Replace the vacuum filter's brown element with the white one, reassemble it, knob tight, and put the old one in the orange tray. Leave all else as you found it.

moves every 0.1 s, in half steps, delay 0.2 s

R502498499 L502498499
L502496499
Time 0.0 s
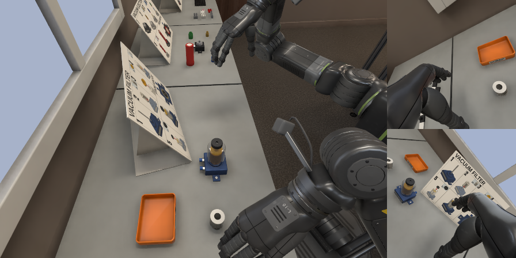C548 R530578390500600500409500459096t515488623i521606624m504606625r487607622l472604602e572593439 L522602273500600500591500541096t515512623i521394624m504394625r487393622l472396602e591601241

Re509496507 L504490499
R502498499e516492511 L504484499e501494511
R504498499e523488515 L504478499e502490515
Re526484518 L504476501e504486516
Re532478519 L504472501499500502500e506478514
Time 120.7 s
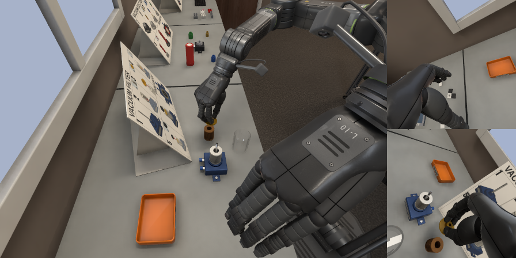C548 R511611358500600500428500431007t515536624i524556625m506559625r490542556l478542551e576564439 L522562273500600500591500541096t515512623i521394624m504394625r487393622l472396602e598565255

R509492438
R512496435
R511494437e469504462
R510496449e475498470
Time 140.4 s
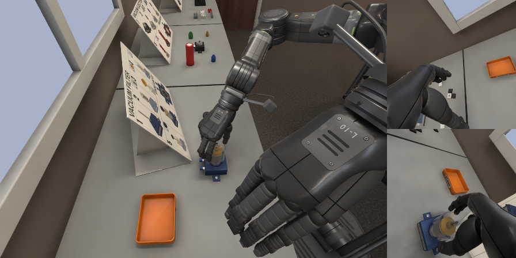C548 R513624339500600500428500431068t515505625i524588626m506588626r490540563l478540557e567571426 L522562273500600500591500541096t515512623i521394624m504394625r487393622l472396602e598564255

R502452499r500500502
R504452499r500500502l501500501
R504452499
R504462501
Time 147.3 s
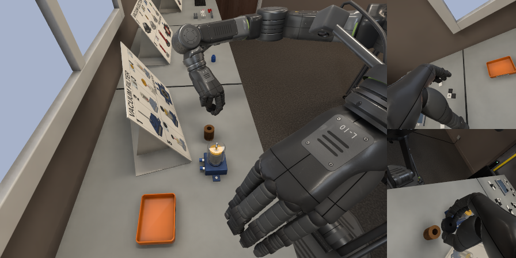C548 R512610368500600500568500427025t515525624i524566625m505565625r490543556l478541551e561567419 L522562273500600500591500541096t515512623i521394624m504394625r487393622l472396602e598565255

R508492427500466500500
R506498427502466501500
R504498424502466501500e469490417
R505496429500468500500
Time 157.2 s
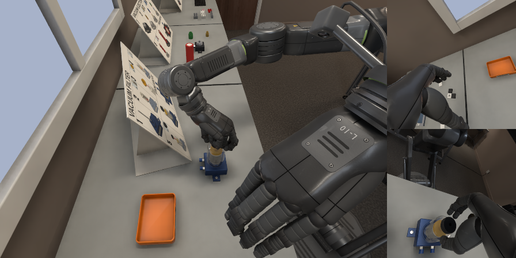C548 R513616339500600499593499464045t515517624i523577625m506577625r490540566l479539559e551566388 L522562273500600500591500541096t515512623i521394624m504394625r487393622l472396602e598565255

Rt500505501i500495500m500495500
Rt500505500i500495500m500495500
Rt500505500i500495500m501495500
Rt500505500i500495500m501495500
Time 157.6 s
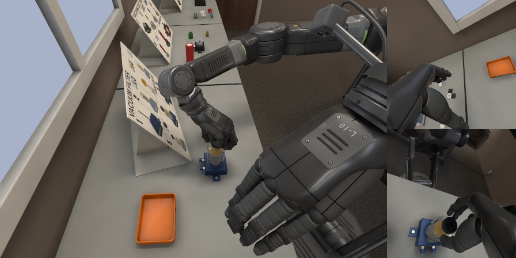C548 R513616340500600500593500464037t515520625i523572625m506572625r490540566l479539559e551566388 L522562273500600500591500541096t515512623i521394624m504394625r487393622l472396602e598564255

Ri500495500m500495500
Rt499505500i500495500m500497500
Rt500504499i500498499m500497499
Rt501515496i499493498m500493497r500501498l500500499
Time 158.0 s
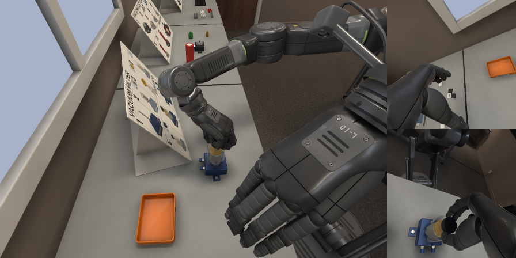C548 R513616340500600500593500464028t515525625i524568625m507568626r490540566l479539559e551566388 L522562273500600500591500541096t515512623i521394624m504394625r487393622l472396602e598565255

Rt502525492i499489496m499488495r500500497l500500497
R504496499500502500500t503528490i498486496m499486494r500500497
R504498501500528500500r500500497l501500497
R504498501500558500500t502525491m500487495r500500497
R504498501499574502500t502522493i498488497m500488496r500500497l501501498e518506578
R504498499499578502500t503523493r500500497l500500498
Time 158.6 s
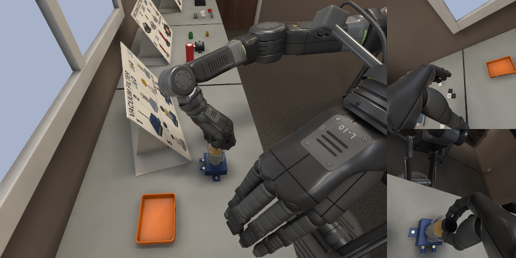C548 R513616340500600500587500452025t515527624i524567625m506567625r490540562l479539556e552568394 L522562273500600500591500541096t515512623i521394624m504394625r487393622l472396602e598564255

R504498499498580499500t503526491i498486496m500486495l500500498
R504498499498580499500t504528491r500501497l500500498
R504498499500580500500t504528490l500501498e532496573
R504498499500578500500m499485494
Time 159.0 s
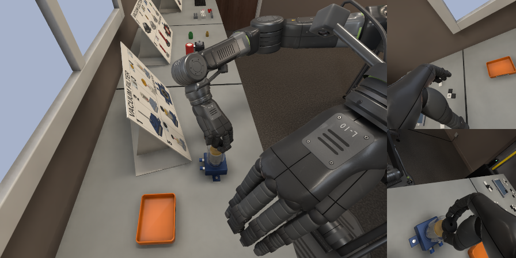C548 R513616340500600500541500409025t514527624i524566625m507568625r490540558l479540553e557568411 L522562273500600500591500541096t515512623i521394624m504394625r487393622l472396602e598564255

R504498499500578500500
R504498499499580502500r499501499l500501499
R504498499499580502500
R504498499498578499500
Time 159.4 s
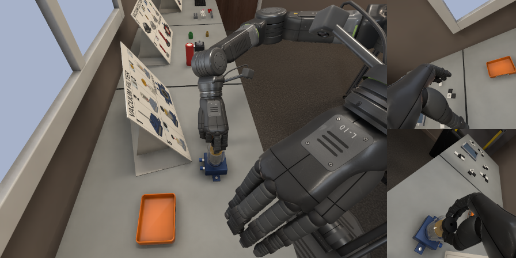C548 R514616339500600501486501401025t514527624i524566625m506567625r490541557l479541551e563566423 L522562273500600500591500541096t515512623i521394624m504394625r487393622l472396602e598565255

R504498499500578500500r500502499e510482517
R504498499500580500500
R504500499499580502500
R504500499500580500500
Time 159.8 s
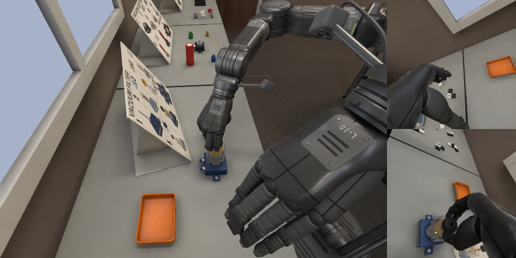C548 R514616339500600500435500424025t514527624i524567625m506568625r490543555l478542551e566563427 L522562273500600500591500541096t515512623i521394624m504394625r487393622l472396602e598565255

R504500499502580501500
R504500499502580501500
R504500499502580501500t505527490i498485495
R504498499502580501500
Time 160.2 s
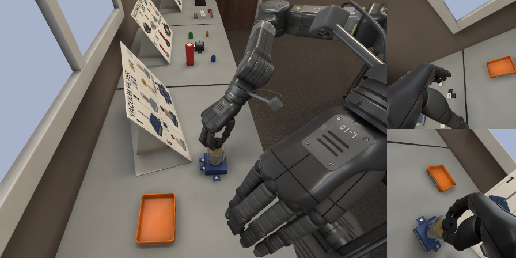C548 R514617339500600499404500471025t515527624i524567625m506568625r490543555l478542551e563565422 L522562273500600500591500541096t515512623i521394624m504394625r487393622l472396602e598565255

R502498499502580501500e468506435
R502498499500576500500
R502498499502550501500
R504498499502522499500
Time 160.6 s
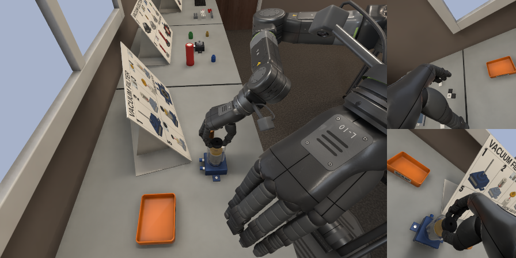C548 R513616339499600499402500521025t516527624i524567625m506567625r490543555l478542551e557567410 L522562273500600500591500541096t515512623i521394624m504394625r487393622l472396602e598564255

hold
Rt503524492i498486496m500487495
Rt502521494i498488497m500489496
Rt501508498i499496499m500496499
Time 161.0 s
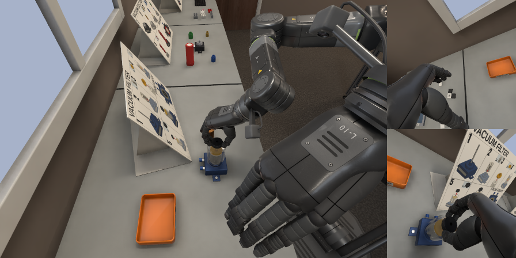C548 R513617339500600500407500536025t516527624i524567625m506567625r490543555l478542551e556568407 L522562273500600500591500541096t515512623i521394624m504394625r487393622l472396602e598564255

Rt500499500i500501500m499500500
Rt500499500i500501500m500501500
Rt500498500i500501500m500501500
Rt500498500i500502500m500502500
Rt500495500i500504500m500504500r500499501l500500501
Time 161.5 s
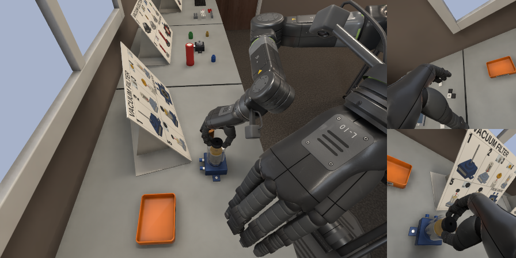C548 R514616339500600500407500536030t516525624i524569626m506570626r490543555l478542551e556568407 L522562273500600500591500541096t515512623i521394624m504394625r487393622l472396602e598564255

R502498499t499492500i499508499m500508499r500498504l500499504
Rt499494500i499506500m500506500r500497505l501497504
Ri500503500m500503500r500499506l501498505
R502498499499496502500l500500503
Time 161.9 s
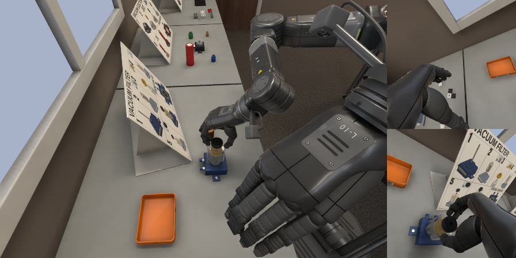C548 R514617339500600500407500536043t515518624i524576625m506577625r490541559l478540554e556568407 L522562273500600500591500541096t515512623i521394624m504394625r487393622l472396602e598564255

R502498499500466500500i500499500r500500502l500500503
R504498501500428500500r500500502
R504496501500408500500r500500502l500500502
R504496501500404500500r500500502e536480572
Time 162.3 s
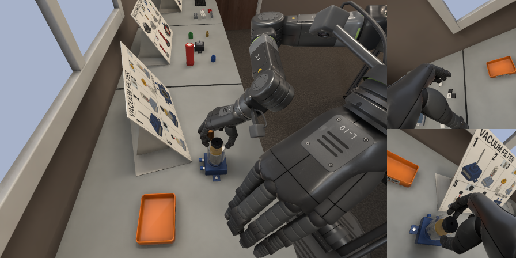C548 R514617339500600500401500512045t515517624i524576625m506577625r490541563l478539558e558567413 L522562273500600500591500541096t515512623i521394624m504394625r487393622l472396602e598564255

R502496499499404502500r500500502l501500501
R502496499498408501500
R502496499498410499500
R500496500498416499500
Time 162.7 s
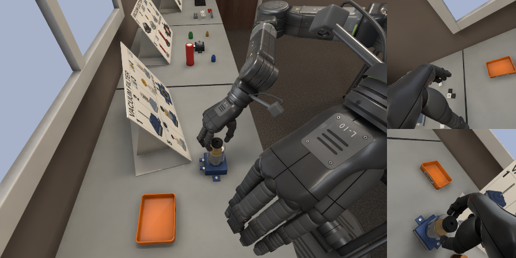C548 R514617339500600501420501440045t515517624i524576625m506577625r490541566l479539559e565564425 L522562273500600500591500541096t515512623i521394624m504394625r487393622l472396602e598565255

R500494500498418501500
R501496498498420501500
R501496498500420500500
R501496498500414500500
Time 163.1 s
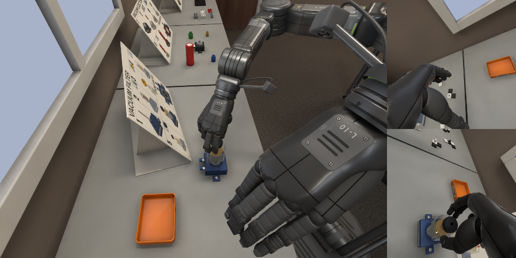C548 R514617339500600500467500405045t515517624i524576625m506577625r490541566l479539559e565564426 L522562273500600500591500541096t515512623i521394624m504394625r487393622l472396602e598565255

R502496499500408500500
R502498499500404500500e463510432
R502496499500402500500
R501496498500402500500
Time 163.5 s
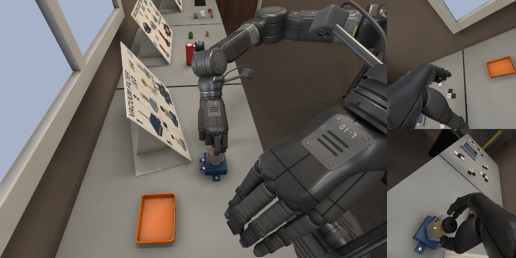C548 R513617340500600500533500406045t515517624i524576625m506577625r490541566l479539559e559567416 L522562273500600500591500541096t515512623i521394624m504394625r487393622l472396602e598565255

R502496499500404500500
R502496499501404502500e470488398
R502496501501410502500
R502496501502442501500
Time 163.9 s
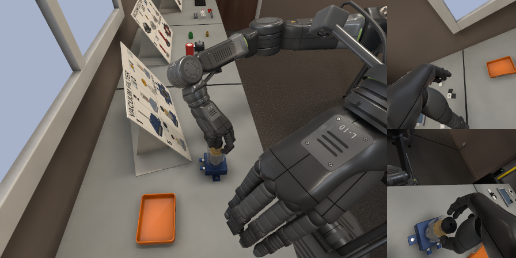C548 R513616339500600499586500448045t515517624i524576625m506577625r490541566l479539559e552567396 L522562273500600500591500541096t515512623i521394624m504394625r487393622l472396602e598565255

hold
hold
Rt500503500i500497500m500497500
Rt500505500i500495500m500495500
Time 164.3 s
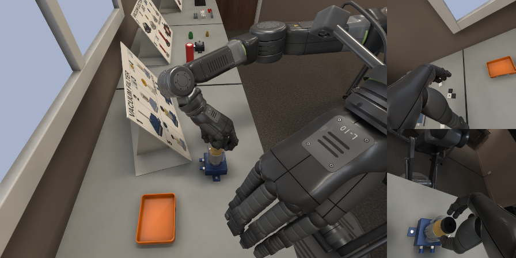C548 R513616339500600499593499464044t515517624i524576625m506577625r490541566l479539559e551566388 L522562273500600500591500541096t515512623i521394624m504394625r487393622l472396602e598565255

Ri500495500m500495500
Rt500504500i500495500m501495500
Rt500504500i500495500m501495500
Ri500495500m500495500
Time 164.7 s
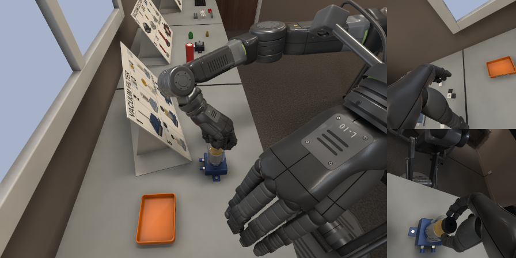C548 R513616340500600500593500464034t515522624i524570625m506571625r490541566l479539559e551566388 L522562273500600500591500541096t515512623i521394624m504394625r487393622l472396602e598565255

Rt500504500i500499500m500495500
Rt499500500i500499500m500499500
Rt500510498i499494499m500495498r500500499l500500499
Rt502520495i499489497m499490496r500500497l500500497
R504498499500504500500
R504498499500532500500t502520494i498488497m500488496r500500497l501500497
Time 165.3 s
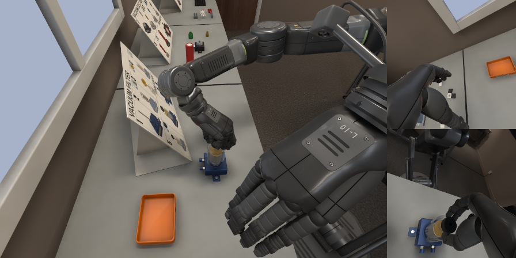C548 R513616340500600500593500464027t515526624i524567626m506568626r490541565l479539558e551566388 L522562273500600500591500541096t515512623i521394624m504394625r487393622l472396602e598565255

R504500499500560500500r500500497l501501498
R504500501499574502500t502522493i498488497l501501498e518506578
R504500501500578500500t503525492i498486496m499487495r500500497l500500498
R504500499500580500500t504528490i498485495m499486494l500500498
